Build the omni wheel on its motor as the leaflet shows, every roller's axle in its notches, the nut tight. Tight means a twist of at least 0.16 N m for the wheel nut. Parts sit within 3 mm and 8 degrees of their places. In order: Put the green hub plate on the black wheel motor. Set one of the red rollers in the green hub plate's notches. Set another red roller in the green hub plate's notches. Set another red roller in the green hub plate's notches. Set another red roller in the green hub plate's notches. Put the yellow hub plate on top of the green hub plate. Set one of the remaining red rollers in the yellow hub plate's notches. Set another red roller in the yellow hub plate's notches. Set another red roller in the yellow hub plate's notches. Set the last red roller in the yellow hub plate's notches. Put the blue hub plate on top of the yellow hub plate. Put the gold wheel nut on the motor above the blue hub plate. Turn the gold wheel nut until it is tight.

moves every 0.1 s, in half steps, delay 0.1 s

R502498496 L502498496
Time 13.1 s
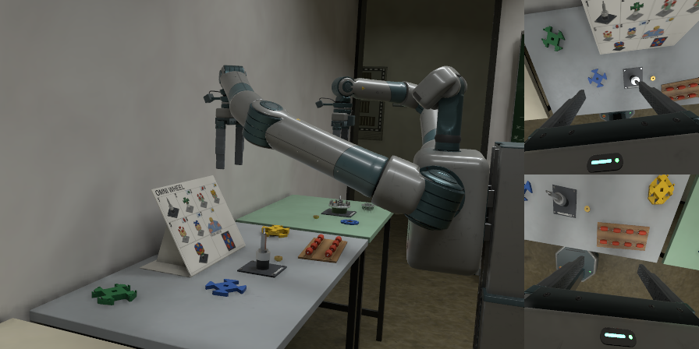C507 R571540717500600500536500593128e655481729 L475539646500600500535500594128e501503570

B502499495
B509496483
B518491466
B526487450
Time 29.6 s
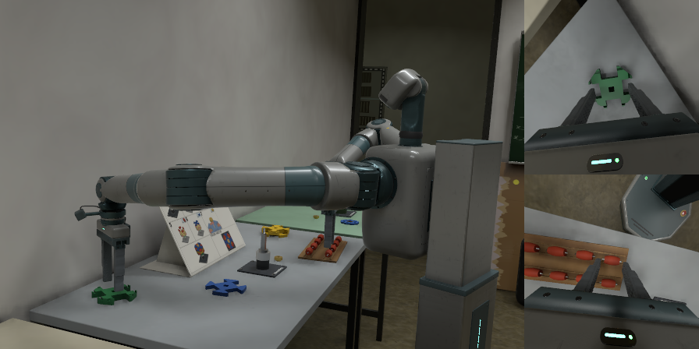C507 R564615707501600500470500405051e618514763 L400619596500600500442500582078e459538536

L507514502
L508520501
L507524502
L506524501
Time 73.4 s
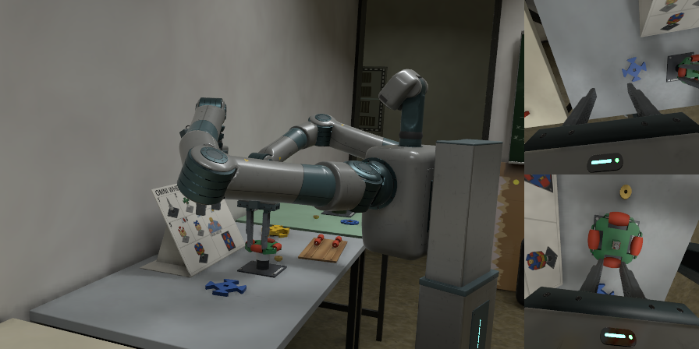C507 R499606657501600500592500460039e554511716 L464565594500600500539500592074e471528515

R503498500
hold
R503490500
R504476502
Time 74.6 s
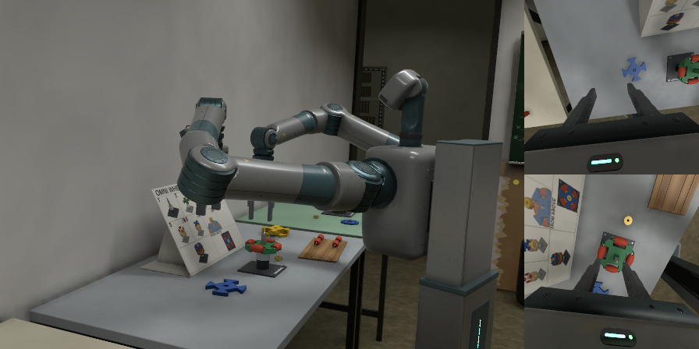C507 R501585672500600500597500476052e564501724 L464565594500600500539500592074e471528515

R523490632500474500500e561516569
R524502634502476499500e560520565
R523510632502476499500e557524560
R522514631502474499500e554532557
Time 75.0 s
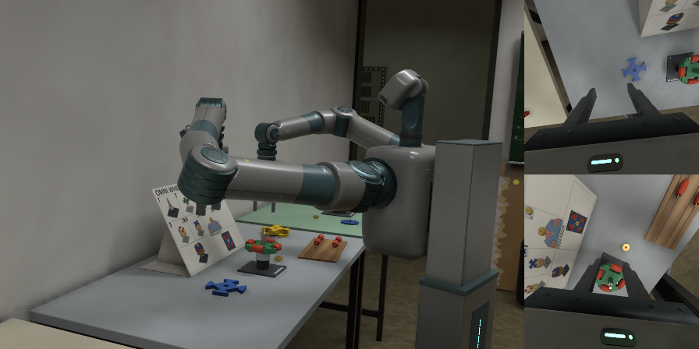C507 R505583698500600500600500493052e579504740 L464565594500600500539500592074e471528515

R523520632500474500500e555534554
R523526632500474500526
R523528632500476500500
R523532629503476500500
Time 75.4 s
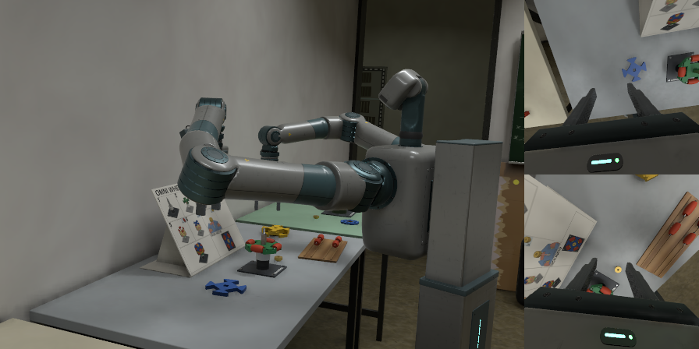C507 R508587718500600499600500507078e586509747 L464565594500600500539500592074e471528515

R522534628503474500500
R521536626503474500500
R522538628500474500500
R522540628500476500500
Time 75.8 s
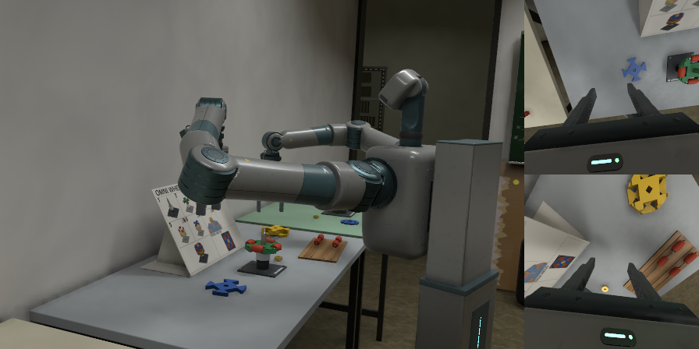C507 R512594743500600499597500524078e596518755 L464565594500600500539500592074e471528515

R522544628501474502500e521538519
R520546625503474500500
R521548623503474500500
R522550621503476500500
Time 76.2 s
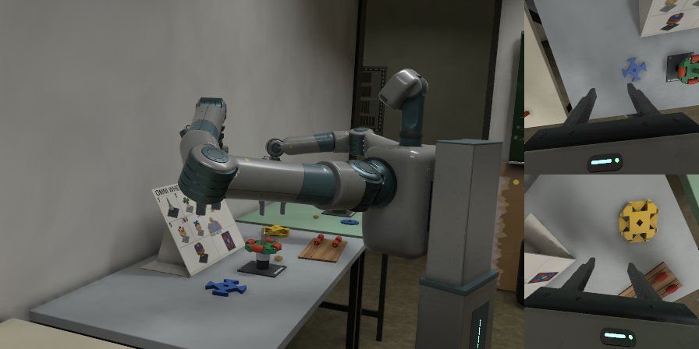C507 R515601762500600499593500537078e599523758 L464565594500600500539500592074e471528515

R521552619501476502500
R519552610501476502500
R517550594501480502500
R513544575503484500500
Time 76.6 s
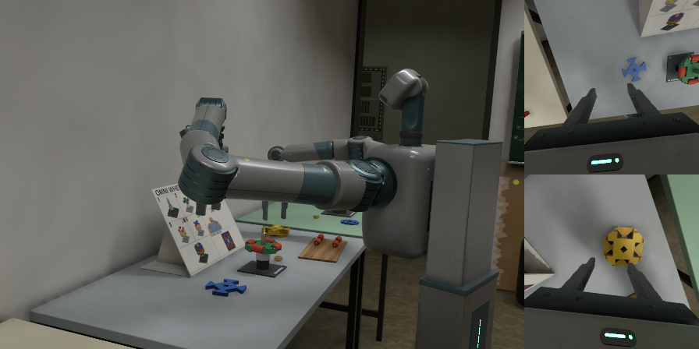C507 R518610782500600499586500551078e599531759 L464565594500600500539500592074e471528514

R508534548503488500500
R504522529503492500500
hold
hold
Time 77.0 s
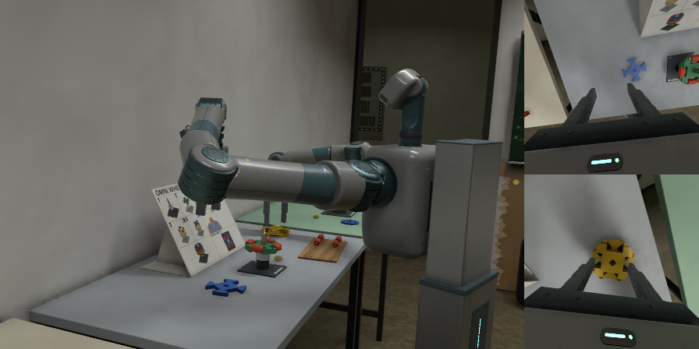C507 R519616791500600499582500557078e597536759 L464565594500600500539500592074e471528514

hold
R503498500
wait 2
R504504499
R506510498
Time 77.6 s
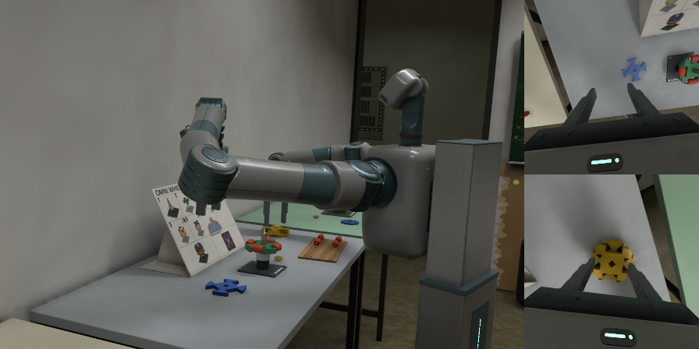C507 R519616791500600500582500557078e597536758 L464565594500600500539500592074e471528514

R508518497
R508524497
R506528495
R505528496
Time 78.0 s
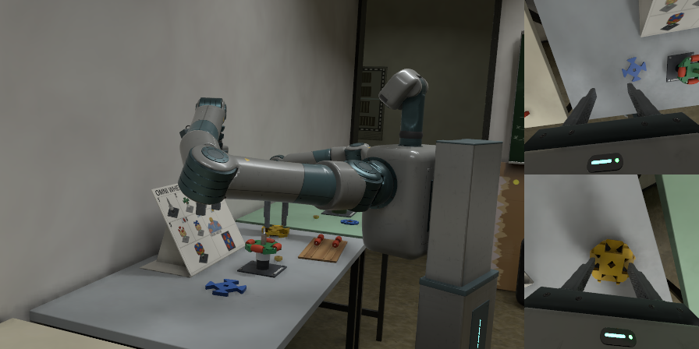C507 R520620791500600500582500557078e598538759 L464565594500600500539500592074e471528514

R503522498
R503514500
R503506500
hold
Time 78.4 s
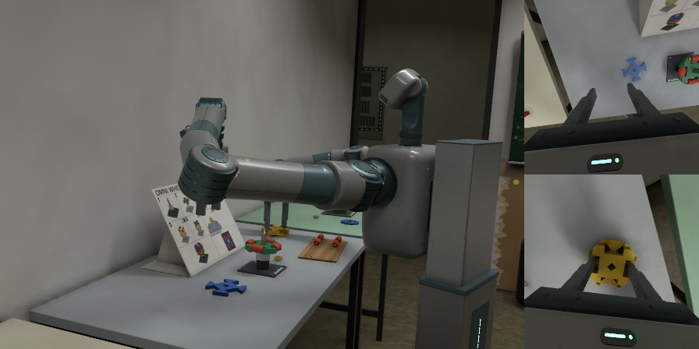C507 R520624791500600500582500557078e598540759 L464565594500600500539500592074e471528514

hold
R503498498500500500460
R503498498500500500460
R503498498500500500460
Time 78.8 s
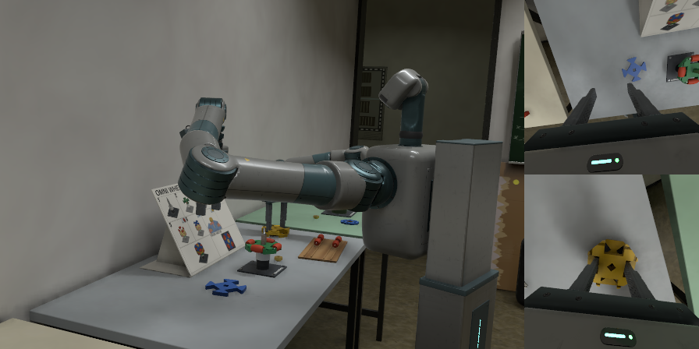C507 R520624791500600500582500557057e598540759 L464565594500600500539500592074e471528514

R503498500500500500490
R503494498500500500490
R502488496500500500490
R500476483
R498462467
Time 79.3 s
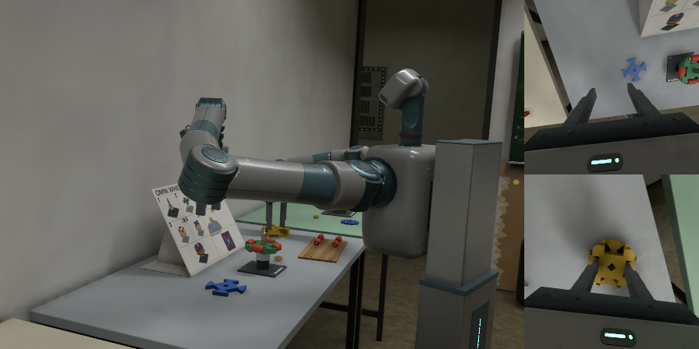C507 R520623790501600500583499556058e598540759 L464565594500600500539500592074e471528514

R495450442500502500500
R494444418498504501500
R491444400498506501500e506456501
R490446388498506501500
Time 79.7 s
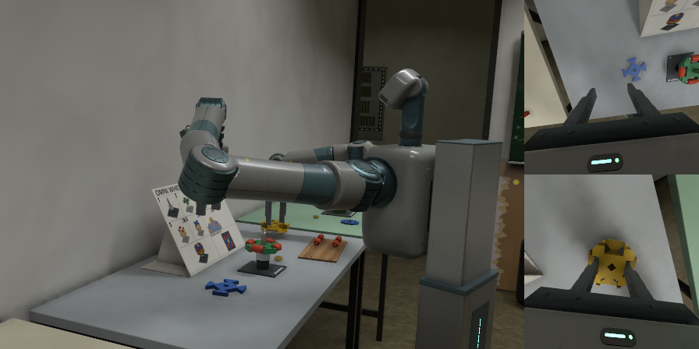C507 R518615780500600501583500555058e600535760 L464565594500600500539500592074e471528514

R488448382500506500500
R487448378497506500500
R487450378497508500500
R487452378497508500500
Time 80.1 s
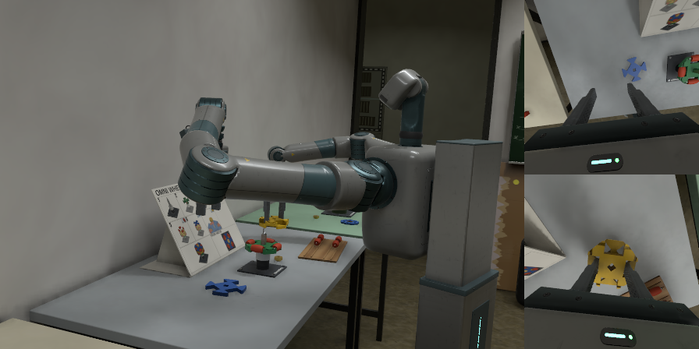C507 R516607760500600501585500552058e601527759 L464565594500600500539500592074e471528514

R487454378
R487454378500506500500e465462476
R487454378500506500500e460462472
R489456377498506501500e459464471
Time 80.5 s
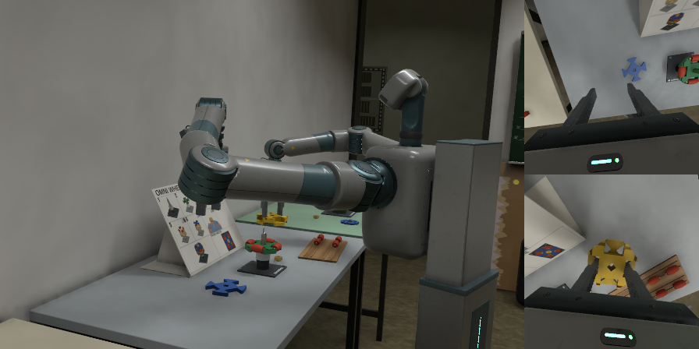C507 R513598736500600501588500548058e595519755 L464565594500600500539500592074e471528515

R489458377497506500500e453468467
R486460376497506500500e450468462
R486462376499506498500
R486462376500506500500
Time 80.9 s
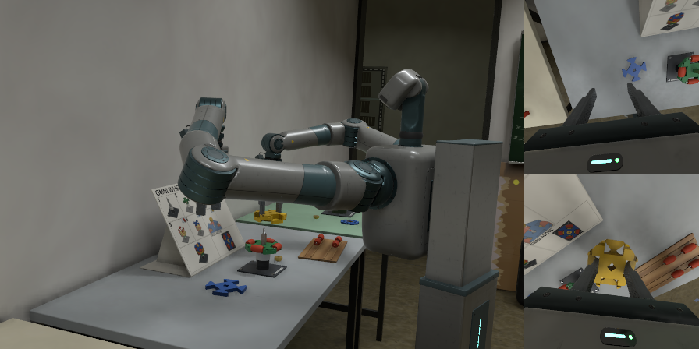C507 R510591715500600500589500545058e587513749 L464565594500600500539500592074e471528515

R488462375500506500500
R488464375498506501500
R489468377498506501500
R489472377498506501500e439474438
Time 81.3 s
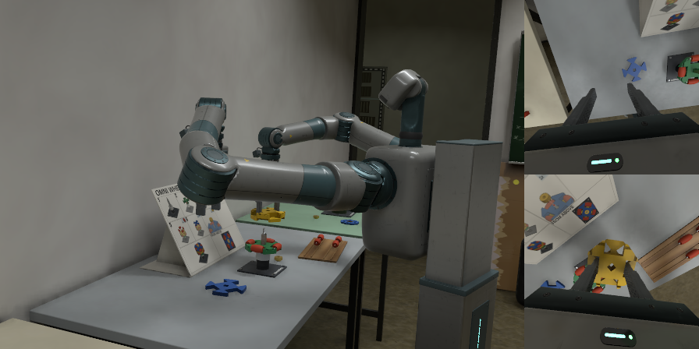C507 R507586696500600501591500542058e580509742 L464565594500600500539500592074e471528515

R489480381498506501500e440476435
R489488391500506500500
R492500412
R495510436498504501500
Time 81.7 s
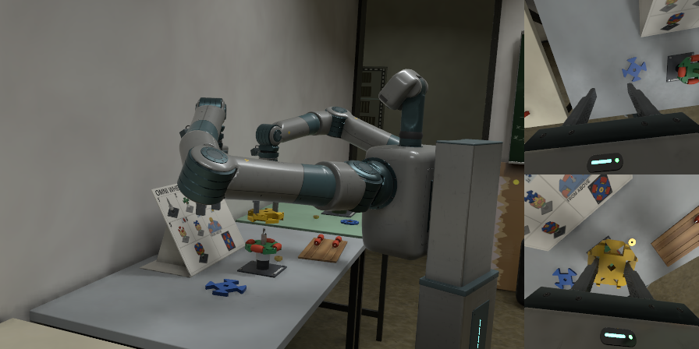C507 R505583675500600501592500538058e570504732 L464565594500600500539500592074e471528515

R499516461
R501516482
R502512493
hold
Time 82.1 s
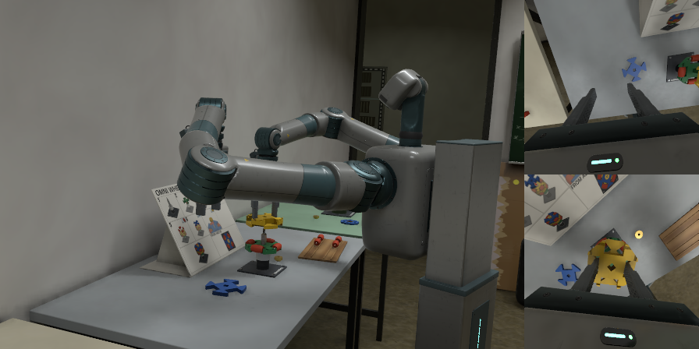C507 R504586669500600500593500537058e565505727 L464565594500600500539500592074e471528515

hold
hold
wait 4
R503504500
R503510500
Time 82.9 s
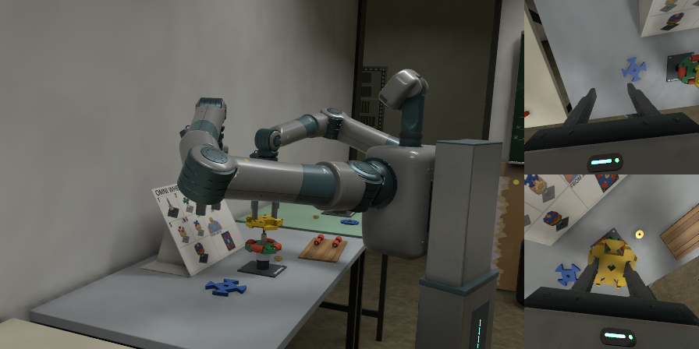C507 R504587669500600500593500537058e565505727 L464565594500600500539500592074e471528515

R501522502
R501530502
R503538500
R503542500500500500500
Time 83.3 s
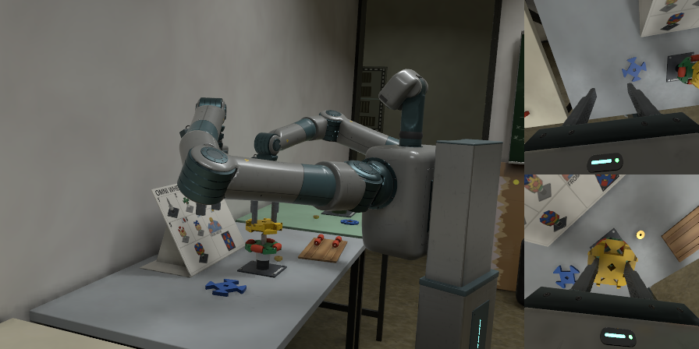C507 R504591669500600500593500537058e564507727 L464565594500600500539500592074e471528515

R504542499
R501540502
R501534502
R503526500
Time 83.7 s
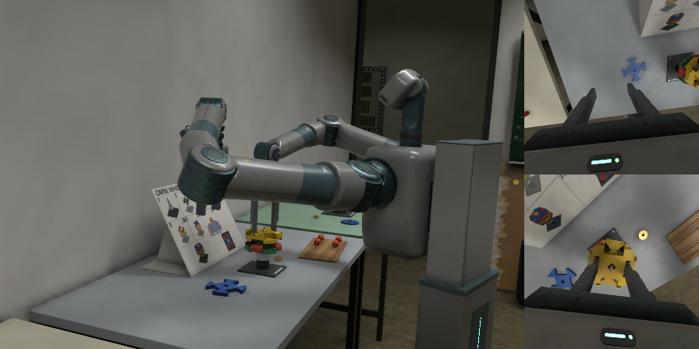C507 R504599669500600500593500537058e563512728 L464565594500600500539500592074e471528515

R503516500
R501510502
hold
hold
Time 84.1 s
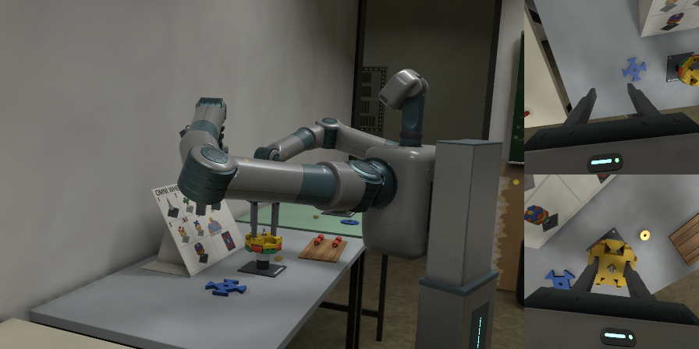C507 R504602669500600500593500537058e562514728 L464565594500600500539500592074e471528515

hold
R503500500500502500517
hold
hold
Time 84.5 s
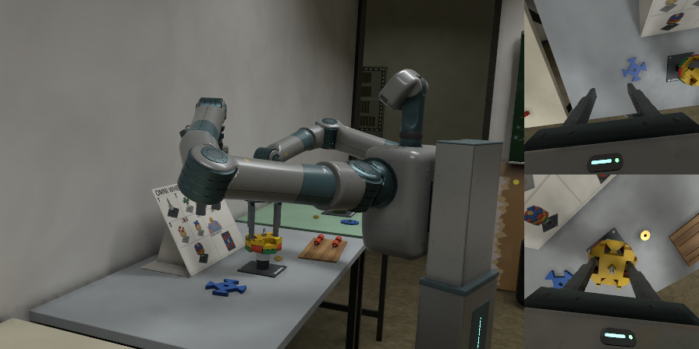C507 R504602669500600500593500537075e562515728 L464565594500600500539500592074e471528515

hold
R503496500
R503488500e499490496
R503478500500498500500
R505460504500496500500
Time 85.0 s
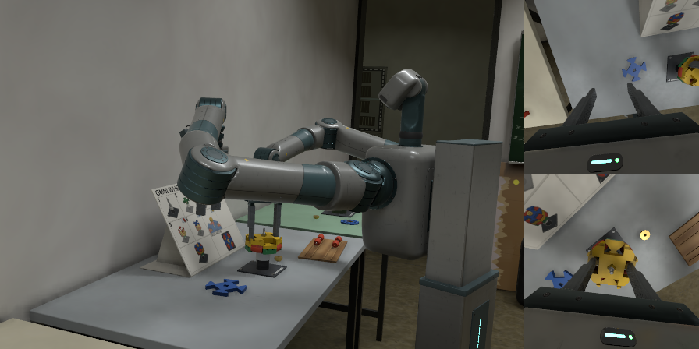C507 R504602669500600500593500536075e562514728 L464565594500600500539500592074e471528515

R509444508500492500500
R519430523501486502500
R532428541500480500500
R549440566500476500500
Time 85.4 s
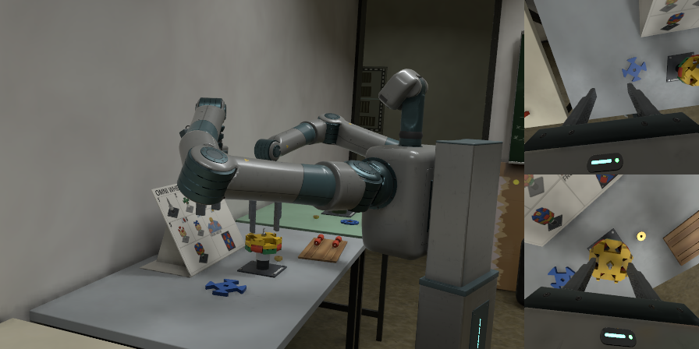C507 R505594670500600500592500540075e565509729 L464565594500600500539500592074e471528515

R562456584500472500500
R571480597500470500500e586496573
R575496601500470500477
R575512601500470500500
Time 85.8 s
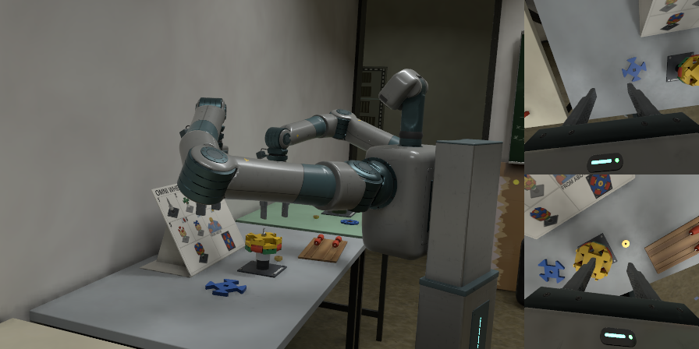C507 R514586683499600500584500554075e577506740 L464565594500600500539500592074e471528515

R575522601502470499500
R575530601502470499500
R575534601500470497500e594532557
R573538600500470497500
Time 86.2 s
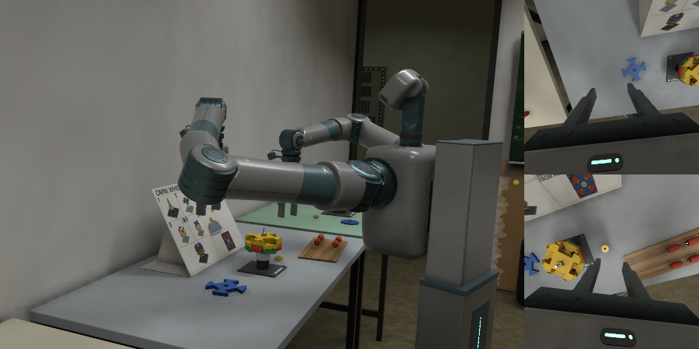C507 R528590703499600500571500570052e598512755 L464565594500600501539500592074e471528515

R571540599500470500500
R571544597500470500500
R570546598500470500500
R570550595502470499500e591540530
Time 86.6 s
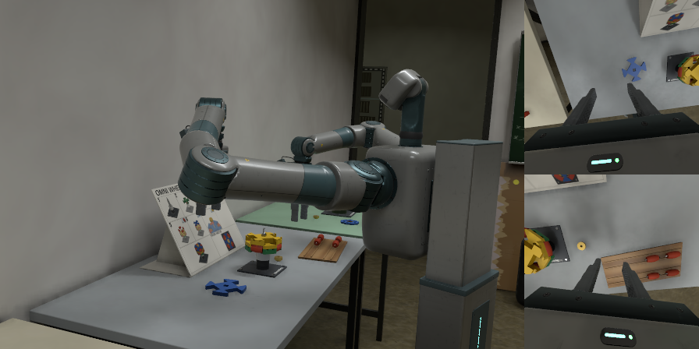C507 R539596718500600499559501581052e612517761 L464565594500600501539500592074e471528515

R569552593502470499500e591540525
R565554589503472500500e583536518
R562554584503474500500e578538515
R552552571502476499500e565534511
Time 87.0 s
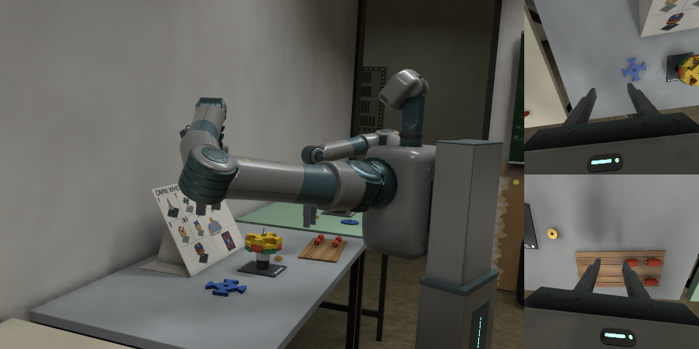C507 R550605735500600499543501590052e628524766 L464565594500600501539500592074e471528515

R540546555500480500500e550530508
R526534535500486500500
R515524521
hold
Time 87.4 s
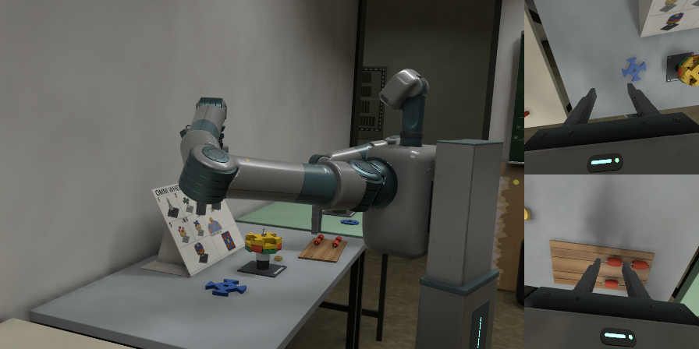C507 R558613745500600499531501595052e638529768 L464564594500600500539500592074e471528515

R504504502
hold
hold
R504504499
R507512500
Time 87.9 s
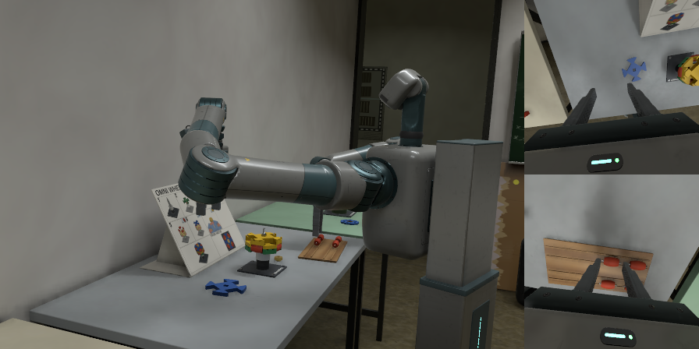C507 R558615746500600500530500595052e639530768 L464565594500600500539500592074e471528515

R509522498500498500500
R509528498
R506526498
R504520499
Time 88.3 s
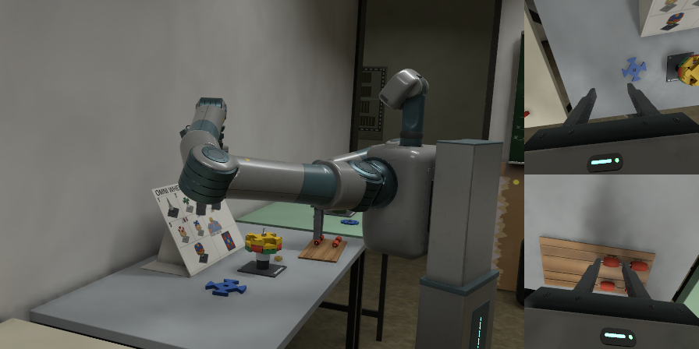C507 R559619746500600500530500596052e639532768 L464565594500600500539500592074e471528515

R503512500
hold
hold
hold
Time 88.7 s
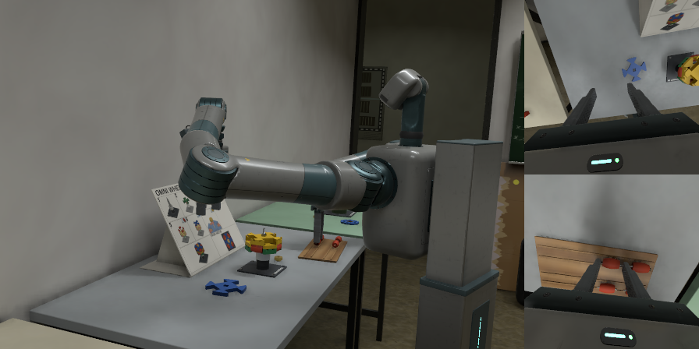C507 R560621746500600500529500596052e639534768 L464565594500600500539500592074e471528515

R502498499500500500460
R502498499500500500460
R502498499500500500460
R503498500500500500490
R502494499500500500490
R499486496501500502490
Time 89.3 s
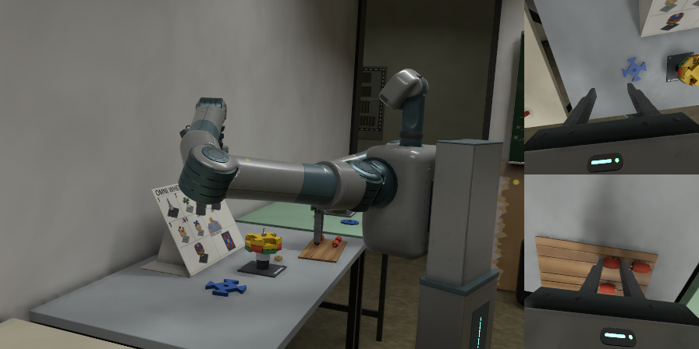C507 R560621746500600500529500596039e639534768 L464565594500600500539500592074e471528515

R495474486501496502500
R486462471500490500500
R473450450500484500500
R461446430500480500500e437466492
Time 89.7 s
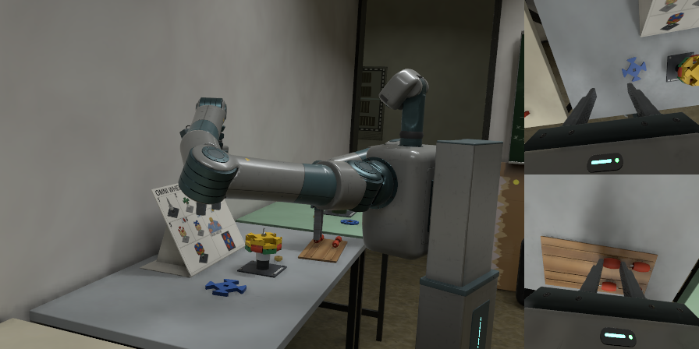C507 R558617743500600500526500596039e636531768 L464564594500600500539500592074e471528515

R450444415500476500500e422460488
R444444404499474498500
R443446398499472498500
R441448397498472501500
